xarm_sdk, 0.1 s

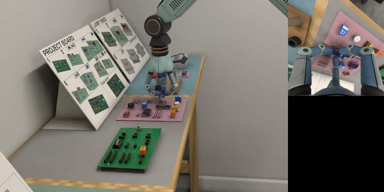R 477 -177 887, 0 0 -100, 13 99 0, 19, tips 0 -18 132, 16 9 132, -15 8 132. Camera 397 1049 1354, 11 -93 -36, -99 -9 -8
arm.set_servo_cartesian([477.4, -176.6, 887.1, -179.8, 0.0, 172.8])
arm.set_gripper_position(114)
arm.move_thumb(0.0, -17.6, 131.8)
arm.move_index(15.9, 8.5, 132.3)
arm.move_middle(-15.1, 7.8, 132.4)

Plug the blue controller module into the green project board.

arm.set_servo_cartesian([477.5, -176.2, 887.7, -179.8, -0.1, 172.8])
arm.set_gripper_position(28)
arm.move_thumb(0.0, -16.2, 131.0)
arm.move_index(12.1, 7.5, 130.3)
arm.move_middle(-11.1, 6.8, 130.4)
